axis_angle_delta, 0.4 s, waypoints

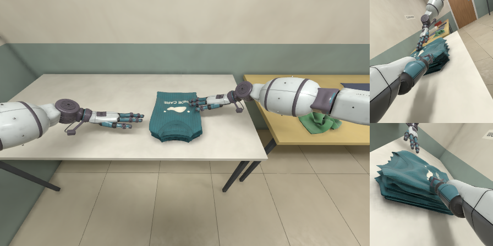R 784 -142 854, 10 17 -98, 37 91 20, 35, tips 73 128 92, 37 177 120, 6 190 126. L 656 340 851, 7 -25 -97, -36 90 -26, 35, tips 72 -128 92, 38 -178 119, 6 -190 126. Base. Head 0 49. Camera 190 0 1449, 66 0 -75, 0 -100 0

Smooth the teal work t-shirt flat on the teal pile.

right position: 0.1 -0.3 -1.4; rotation: 0.29 -0.92 -0.27 0.2; gripper: 3.5; thumb: 0.0 0.0 0.0; index: 0.0 0.0 0.0; middle: 0.0 0.0 0.0
left position: 0.0 0.0 0.0; gripper: 3.6; index: 0.0 0.1 0.1; middle: 0.0 0.0 0.0
head: -0.1 0.0
